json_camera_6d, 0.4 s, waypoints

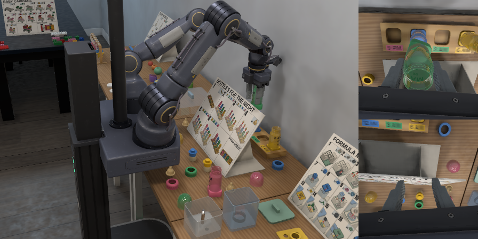R 298 -84 1576, -2 88 48, 49 42 -76, 45. L 364 -129 1800, -3 88 47, 29 46 -84, 47. Base. Camera 954, 3 -88 -47
{"right": {"position": [0.298, -0.084, 1.576], "rotation": [0.870, -0.221, 0.441, 0.492, 0.421, -0.762], "gripper": 0.045}, "left": {"position": [0.364, -0.129, 1.800], "rotation": [0.956, -0.116, 0.269, 0.292, 0.456, -0.841], "gripper": 0.047}, "base": [0.000, 0.000, 0.000]}

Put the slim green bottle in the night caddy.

{"right": {"position": [0.204, -0.068, 1.532], "rotation": [0.813, -0.259, 0.521, 0.582, 0.398, -0.710], "gripper": 0.041}, "left": {"position": [0.396, -0.074, 1.758], "rotation": [0.846, -0.232, 0.479, 0.532, 0.409, -0.741], "gripper": 0.039}, "base": [0.000, 0.000, 0.000]}
